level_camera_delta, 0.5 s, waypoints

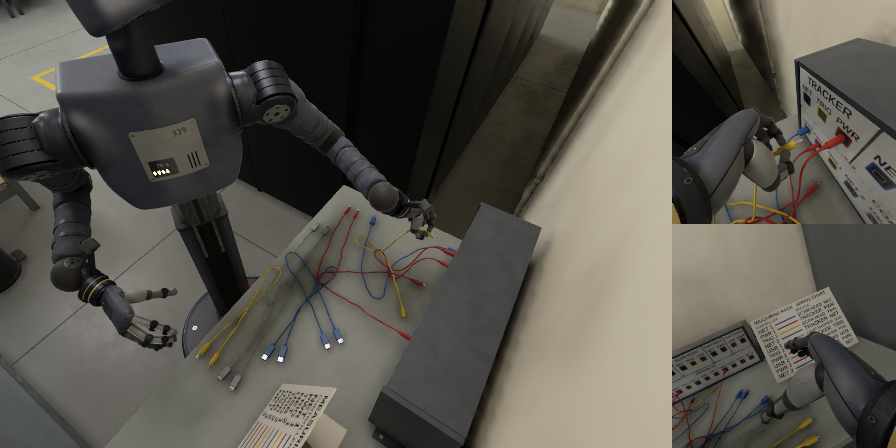R -331 737 353, 87 46 19, 30 -20 -93, 96, tips 15 -12 123, 21 106 124, 4 106 125, -13 107 122, -28 104 102. L 281 806 631, 36 89 -30, -64 0 -77, 1, tips 18 -36 107, 18 -57 108, 6 -46 62, -10 -44 55, -22 -43 50. Base. Camera 979, 2 77 64, 100 -3 0

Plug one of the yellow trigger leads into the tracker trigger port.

R500500500t500500500i500500500m500500500r500500500l500500500 L540504510499494500499t501485490i503514491m500500500r500500500l500501501 B500500500
